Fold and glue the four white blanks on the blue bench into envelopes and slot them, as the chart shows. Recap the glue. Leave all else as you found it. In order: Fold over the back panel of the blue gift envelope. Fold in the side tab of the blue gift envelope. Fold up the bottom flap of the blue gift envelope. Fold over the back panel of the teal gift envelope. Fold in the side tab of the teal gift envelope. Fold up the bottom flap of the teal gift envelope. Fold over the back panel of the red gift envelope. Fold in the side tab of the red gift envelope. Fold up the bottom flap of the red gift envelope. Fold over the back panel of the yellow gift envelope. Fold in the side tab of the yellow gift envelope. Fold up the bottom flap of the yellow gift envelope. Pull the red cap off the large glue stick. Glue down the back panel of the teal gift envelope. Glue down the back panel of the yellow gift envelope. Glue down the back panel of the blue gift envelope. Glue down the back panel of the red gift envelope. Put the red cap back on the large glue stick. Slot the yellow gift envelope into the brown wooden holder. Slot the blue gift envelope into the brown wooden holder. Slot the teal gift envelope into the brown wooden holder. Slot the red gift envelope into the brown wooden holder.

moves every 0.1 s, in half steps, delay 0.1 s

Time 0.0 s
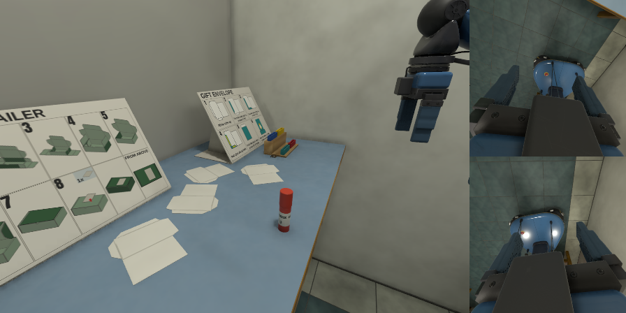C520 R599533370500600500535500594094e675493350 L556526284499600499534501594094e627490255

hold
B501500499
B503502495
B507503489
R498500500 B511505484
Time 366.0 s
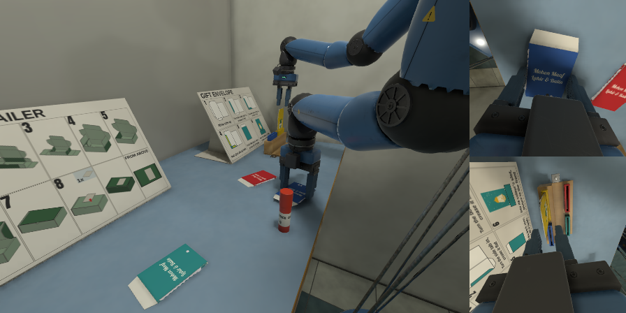C520 R553532493492600503589509456026e596485421 L542577384500600499431500572069e551507305

R508496406513470541500 L494474519497552507500
R509494398512468543500 L493480525497558507500
R509494398510468545500 L493482525497558507500
R507494400506468544500 L491480525496558509500
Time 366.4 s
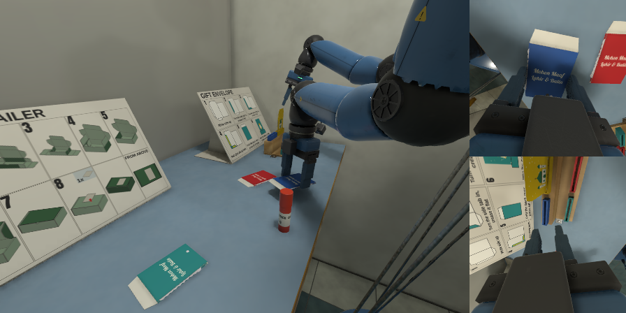C520 R555530471459591508589542481026e614503395 L541570389494600498465499594069e551506311

R507492401504468544500 L491480525498558510500
R507492400502466545500 L493480527500560508500
R509492398497466546500 L495480526500560508500
R512488396495468546500 L495480526502558509500
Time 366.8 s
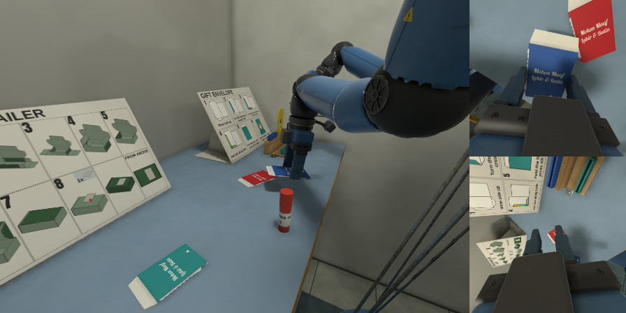C520 R556529450431572497572570503026e623508376 L539566395487599502510500600069e551505314

R512488403494470542500 L495482528504558509500
R508492438495480528500 L495482528505560507500
L494480529505560507500
R498500498 L494482529505558507500
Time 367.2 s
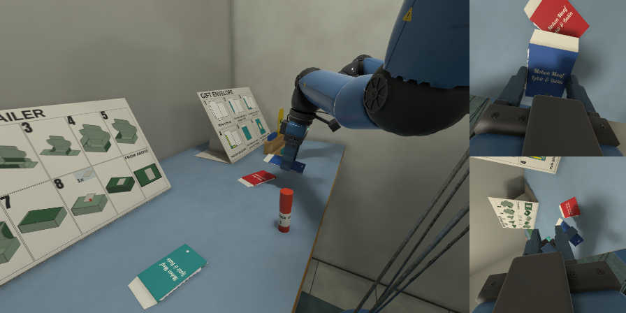C520 R558527433417552482551585511026e626508367 L539561401484598512553499585069e552505314

L495482528505558507500
L497480526507558507500
L497480526507558505500
L497480528507560503500
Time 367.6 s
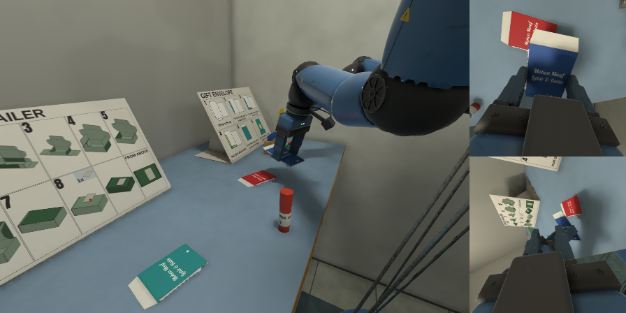C520 R558527434417552481551585511026e626508367 L538558406485597521581499558069e551505314

L497480528509560504500
L499480528510558502500
L501480527508558500500
L501480525508560500500
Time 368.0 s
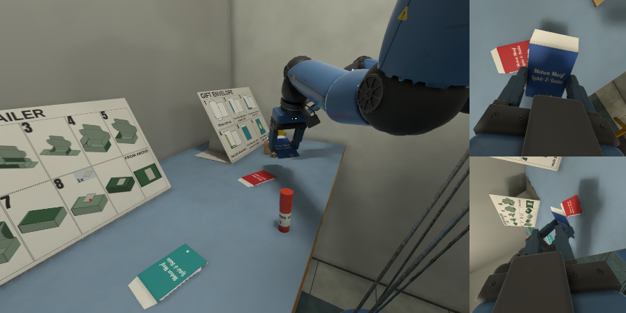C520 R558527433417552481551585511026e626508367 L538553413497594533599499511069e549504315

L502480523510560500500
L499480524510558500500
L499480524508558500500
L502480523507560497500
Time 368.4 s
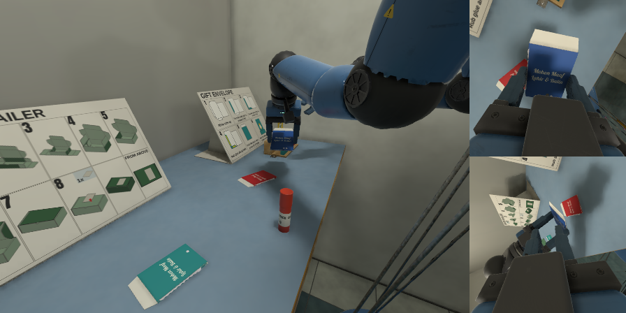C520 R558527433417552481551585511026e626508367 L538549419514592537594499467069e546503320

L502480523507560495500
L502480523507560495500
L500480520507558495500
L501478518505558493500
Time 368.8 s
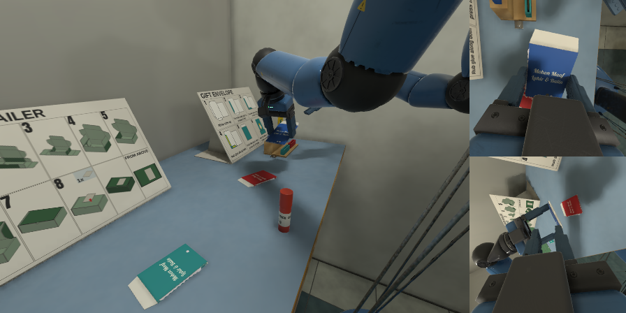C520 R558527433417552481551585511026e626508367 L538544424533589531570499428069e540498331

L501478518505560493500
L501480518505560493500
L501482516505554493500
L500488510503534496500
